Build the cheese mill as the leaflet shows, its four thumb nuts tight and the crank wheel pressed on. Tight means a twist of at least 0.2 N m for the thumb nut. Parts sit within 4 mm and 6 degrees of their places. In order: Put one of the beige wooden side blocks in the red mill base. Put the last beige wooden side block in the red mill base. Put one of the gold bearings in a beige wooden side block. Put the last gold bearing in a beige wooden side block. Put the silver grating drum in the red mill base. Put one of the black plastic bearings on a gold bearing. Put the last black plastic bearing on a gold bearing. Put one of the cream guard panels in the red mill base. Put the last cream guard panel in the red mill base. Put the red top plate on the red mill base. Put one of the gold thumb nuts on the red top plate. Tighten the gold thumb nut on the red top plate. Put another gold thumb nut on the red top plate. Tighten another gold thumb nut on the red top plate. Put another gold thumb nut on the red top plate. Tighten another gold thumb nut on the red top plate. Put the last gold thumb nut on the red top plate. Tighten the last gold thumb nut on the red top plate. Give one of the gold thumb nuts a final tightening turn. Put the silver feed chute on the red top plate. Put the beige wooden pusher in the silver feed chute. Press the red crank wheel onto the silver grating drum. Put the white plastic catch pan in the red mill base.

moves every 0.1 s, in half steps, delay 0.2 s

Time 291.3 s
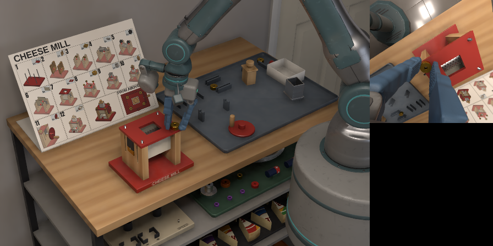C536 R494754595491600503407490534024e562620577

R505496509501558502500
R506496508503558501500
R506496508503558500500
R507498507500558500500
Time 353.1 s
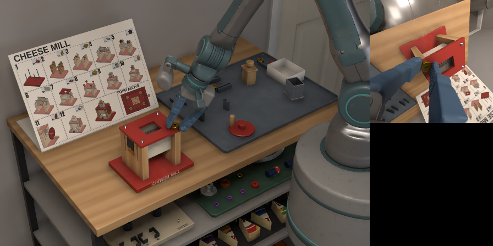C536 R494753595457590502410457503023e571615577

hold
hold
hold
R502506500500504500500
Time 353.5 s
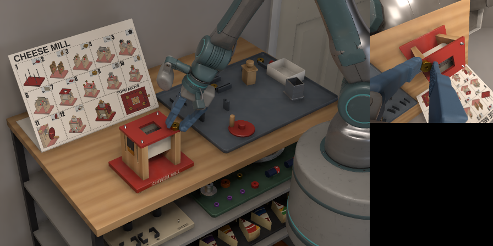C536 R494753595457590502410457505023e571615578

R502506500500506500500
hold
hold
R500506498500504498500
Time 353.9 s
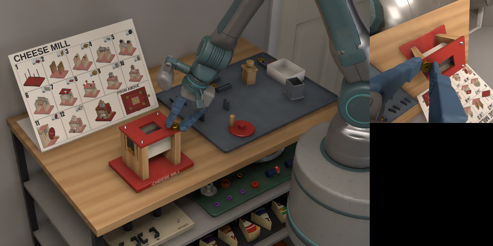C536 R494753595457590503410457506023e571615577

R500506500
hold
hold
hold
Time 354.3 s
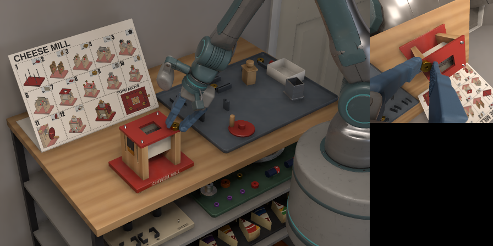C536 R494753595457590504410457507023e571615577

R500506500500504500500
R500506498500506500500
hold
hold
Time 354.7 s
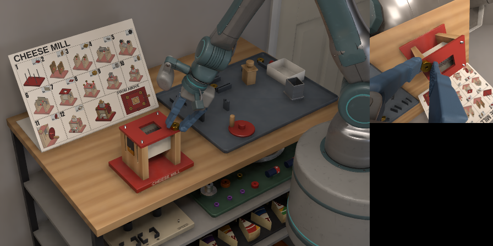C536 R494753595457590505410457508023e571615577

R499506498498504499500
hold
hold
hold
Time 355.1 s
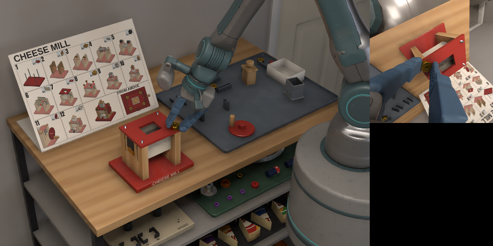C536 R494753595457590505410457510023e571615577

R499506498500504500500
R499506498500506500500
hold
hold
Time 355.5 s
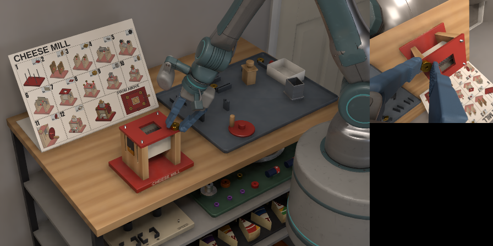C536 R494753595457590506411457512023e571615577

R499504498499504498500
hold
hold
hold
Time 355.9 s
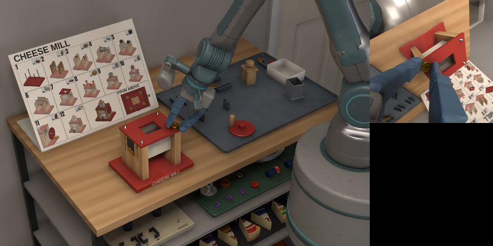C536 R494753595457590506411457513023e571615576

R499504498499504498500
R500504500499506498500
hold
hold
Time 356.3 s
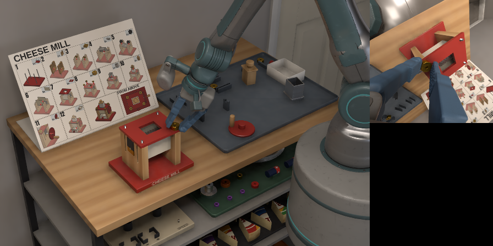C536 R494753595457590507411457514023e571615576

hold
hold
R501502497
R501500497
R501498497
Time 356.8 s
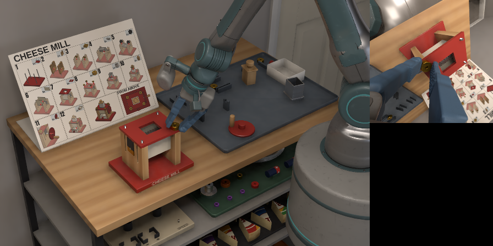C536 R494753595457590507411457514023e571615576

hold
hold
hold
R501498497500502500515
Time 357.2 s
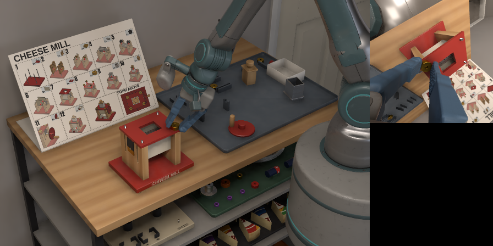C536 R494753595458590507411457515023e571615576

R502498499500502500509
hold
hold
hold
hold
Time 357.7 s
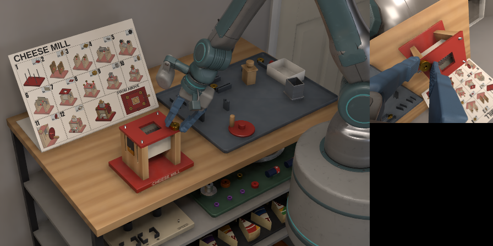C536 R494752595458590508411457515027e571615576

hold
hold
R503500497
hold
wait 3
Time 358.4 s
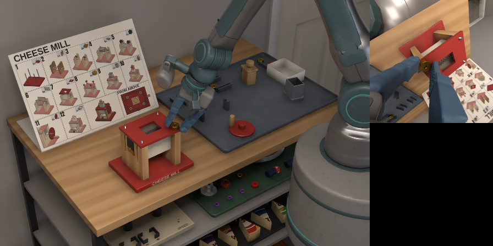C536 R494752595458590508411457515028e572615576

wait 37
R503498497
R503492497
R503492497499492496500
R501492497497478492500
R503498497499468490500
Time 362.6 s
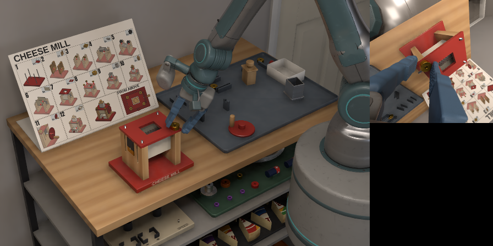C536 R494752595458590507411457515032e572615576

R503500495499466490500
R503498493501464492500
R503498494501464492500
R504498494500464494500
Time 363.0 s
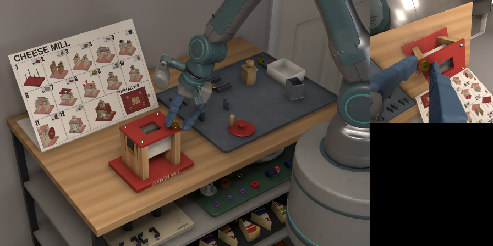C536 R494752594464593498407464495032e571615578

R504500494500466494500
R504498496500466496500
R505498497500464498500
R505496495500464502500
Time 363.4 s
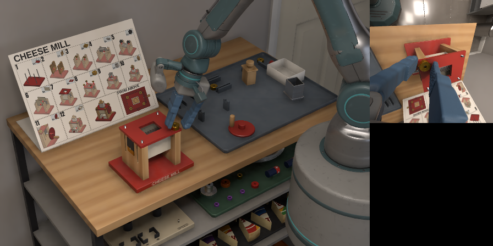C536 R494752593470595490410468471032e569617580

R506498495499466504500
R504496495498466506500
R504496495496466505500
R505496496495464506500
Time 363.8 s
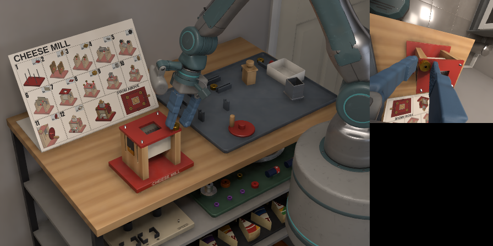C536 R494752592472594482420467449032e568617582

R507496497494464506500
R507496497493466507500
R505496497491466508500
R505500497492472506500
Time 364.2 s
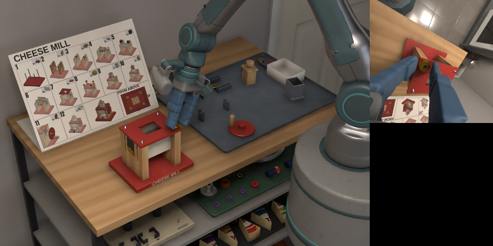C536 R495752592474593472437462432032e567619585

R506504500
hold
R503498500500500500500
hold
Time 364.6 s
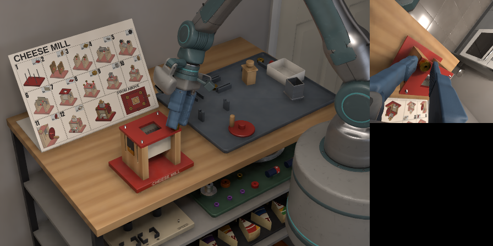C536 R495753591476590464450457425032e565621588

R503498500
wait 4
R501500499500500500494
hold
hold
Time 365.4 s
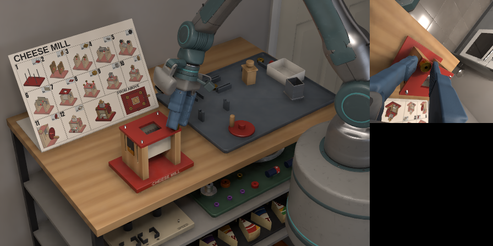C536 R495753592476590464450457425032e565621588

R503496500500500500504
hold
hold
R501500499499500501474
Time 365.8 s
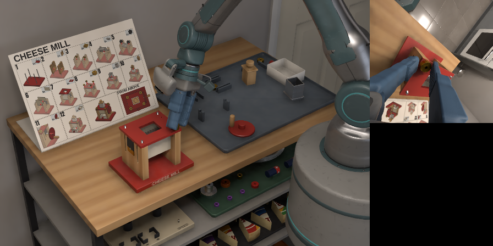C536 R495753592477591465449458425026e565621588

hold
hold
hold
hold
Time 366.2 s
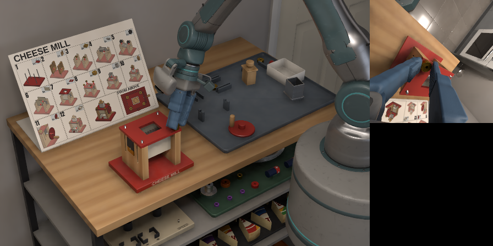C536 R495753592476590464450457425023e565621588

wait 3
R503502497
R503504497
R503506497
R503508497
hold
hold
R503510497
hold
hold
R503510497501502499500
R501510499501504499500
R501510499500506500500
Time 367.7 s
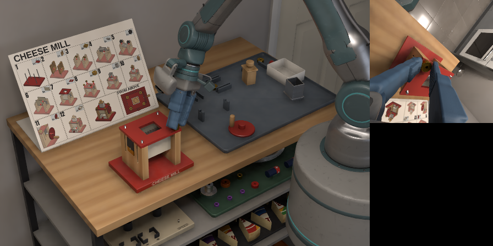C536 R495753592476590464450457425022e565621588

R501510499500508500500
R503508497500508500500
R503508497500508500500
hold
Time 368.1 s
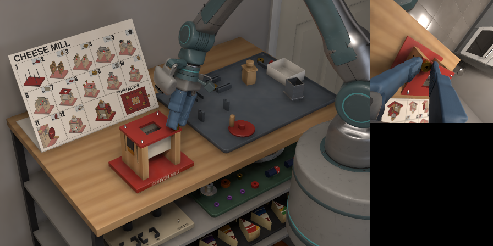C536 R495753592475590465447457427022e565621588

R503508497500506500500
hold
R503508497500504497500
R503508497500504497500
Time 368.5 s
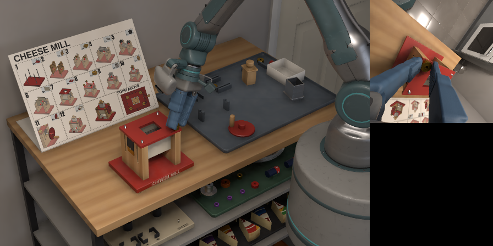C536 R495753592473590466445457429022e566620588

hold
R503508497500504500500
hold
R503508497500504500500
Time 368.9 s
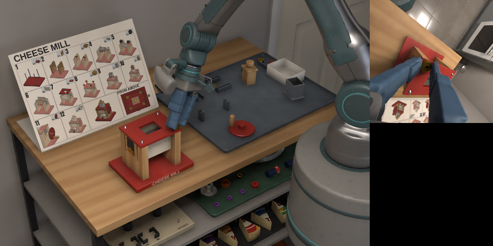C536 R495753592473590467444457429023e566620588

hold
R503510497500504500500
R503510497499506499500
R501498499500500500500
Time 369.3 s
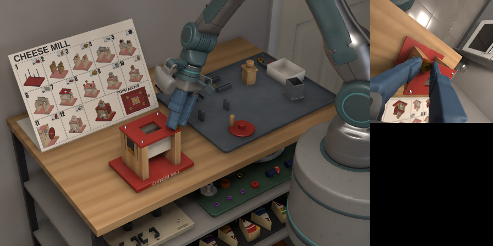C536 R495753592472590467443457430023e566620587

hold
hold
hold
hold
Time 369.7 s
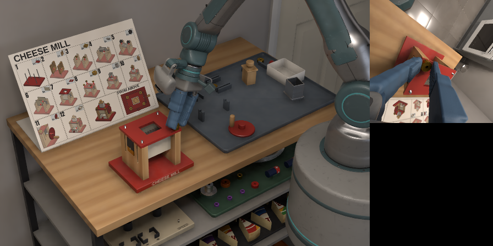C536 R495753592472590467443457430023e566620587

hold
R503500500
R503504500
R501506501
R501508501
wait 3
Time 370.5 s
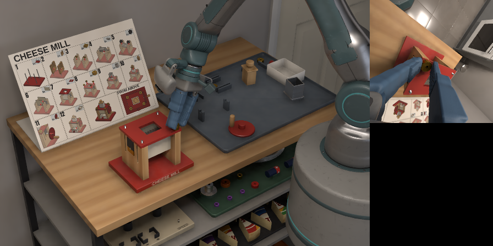C536 R495753592472590467443457430022e566620588

R501508501500502500500
R500508500500504500500
R500508500500508500500
hold
R501508498502506501500
hold
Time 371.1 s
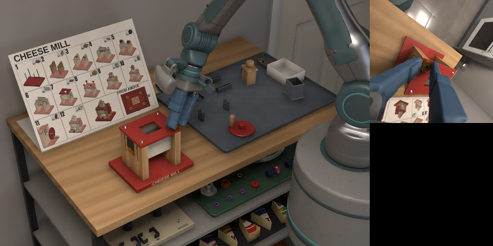C536 R495753592471590468441457432022e566620587

R501508498501504498500
hold
R501508498500504500500
R501508498500504500500
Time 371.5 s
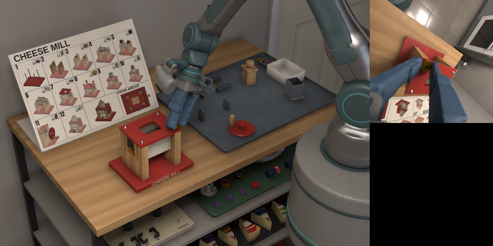C536 R495753592471590469440457433023e566620587

hold
R501508498500504500500
R501508498500504500500
hold
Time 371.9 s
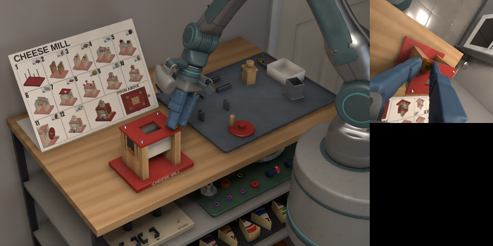C536 R495753592470590469439457433022e567620587

R503508500500504500500
hold
R503508500500504500500
hold
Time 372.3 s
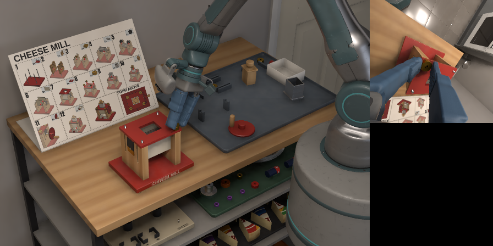C536 R495753592469590469438457434022e567619587

R503510500501504498500
hold
R503510500500504500500
hold
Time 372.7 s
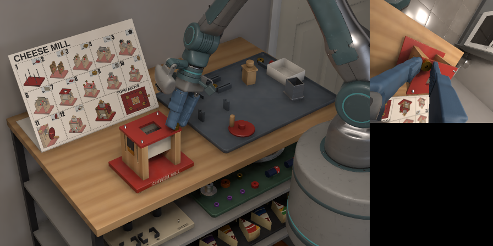C536 R495753592469590470437457435023e567619587

R503508500500506500500
R503508500501506498500
R503508500501506498500
hold
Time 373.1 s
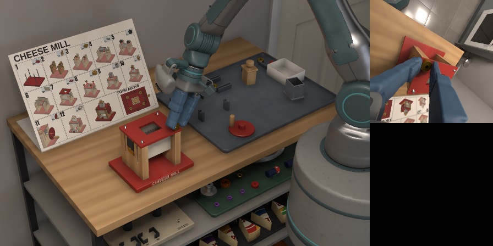C536 R495753593468590471436457436023e567619587

R504508498498504499500
hold
R504508498500504500500
hold
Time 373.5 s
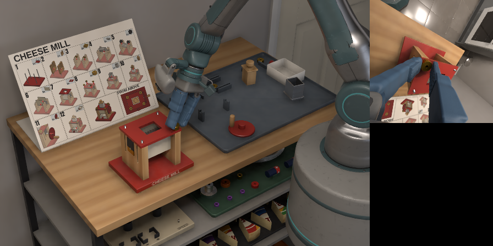C536 R495753593468590471435457438023e567619587

R503508499501506498500
R503508499501506498500
R503508499500508500500
R503508499500508500500
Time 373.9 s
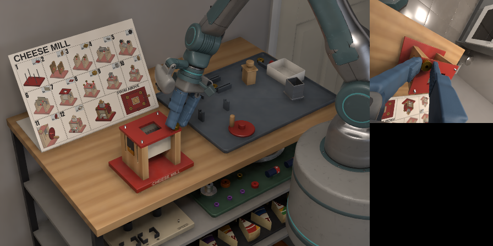C536 R494753593467590472433457439023e567619586

R503508499498508499500
hold
R503508499501504498500
hold
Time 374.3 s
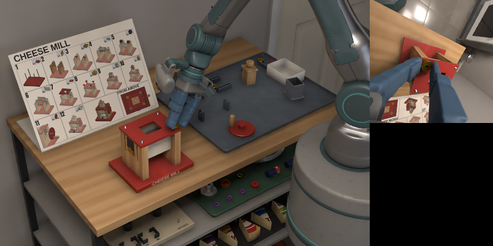C536 R494753593466590473431457442023e568619586

hold
R503504499500502500500
R503502499500502500515
hold
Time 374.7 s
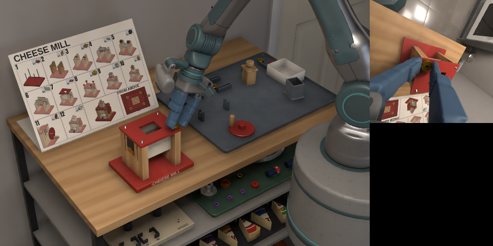C536 R494753593466590473430457443023e568618586

hold
hold
R505498499
R505490499
